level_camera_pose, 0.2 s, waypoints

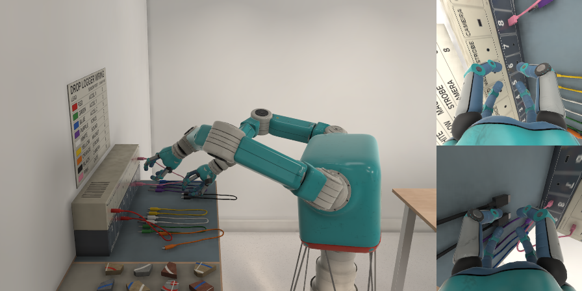R -107 627 1457, -75 66 -2, -49 -53 69, 36, tips 0 -24 122, 25 0 123, 0 26 123, -24 0 122. L -225 514 1360, -73 64 25, 66 55 52, 38, tips 0 25 123, 25 0 123, 0 -26 123, -26 0 123. Base. Camera 650, 0 29 96, 100 -2 0
R473657614425566498451447569036t500500500i500500500m500500500r500500500 L444629590427564525566555552038t500500500i500500500m500500500r500500500 B500500500

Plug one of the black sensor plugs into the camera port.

R473658614425567498451447570029t500506501i492500500m500492500r505500501
